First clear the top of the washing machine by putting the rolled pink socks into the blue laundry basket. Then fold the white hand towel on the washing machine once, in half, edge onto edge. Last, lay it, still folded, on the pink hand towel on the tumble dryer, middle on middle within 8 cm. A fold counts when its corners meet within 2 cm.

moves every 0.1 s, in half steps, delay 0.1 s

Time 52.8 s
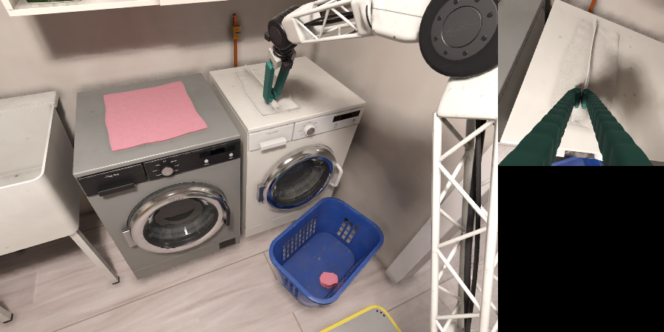C545 R528657516501584555588474539001e579530347

R479502487506500489500
R483502490504500491500
R484504491504500491500
R489504492504500491500
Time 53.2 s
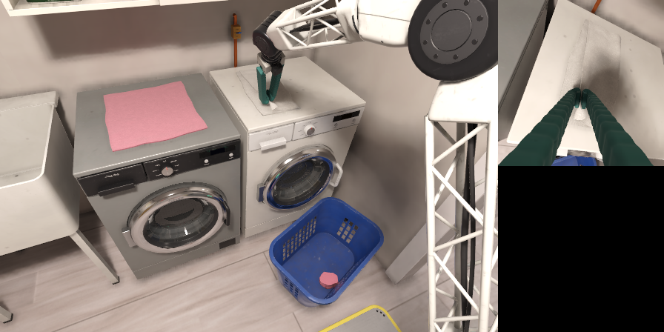C545 R524658513507581558586465538001e575531345

R489506494503500492500
R492506497502500494500
R496508499502500494500
R497506498503500492500
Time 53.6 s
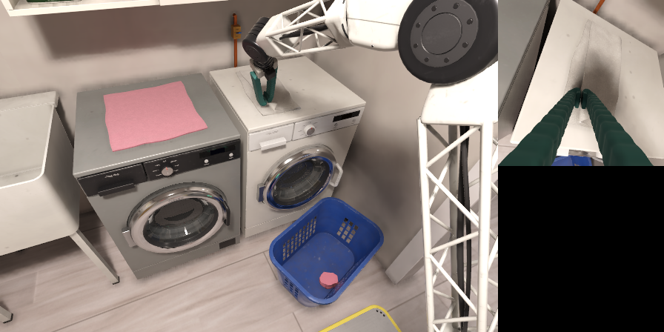C545 R523659512511579560584460537001e572532345

R497504498
hold
hold
hold
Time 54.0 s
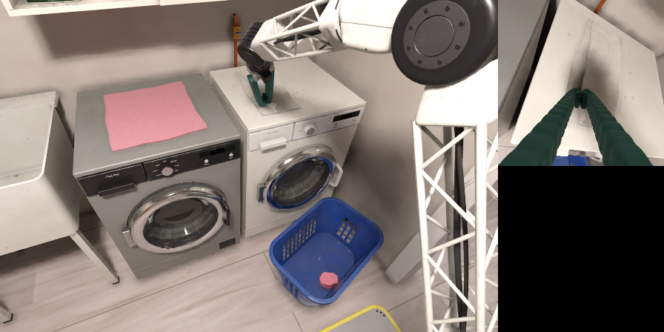C545 R522660512513578561583458537001e570532345

R500498500500500500523
R498496499
R498494499
R500494497
R499490494
R497484490
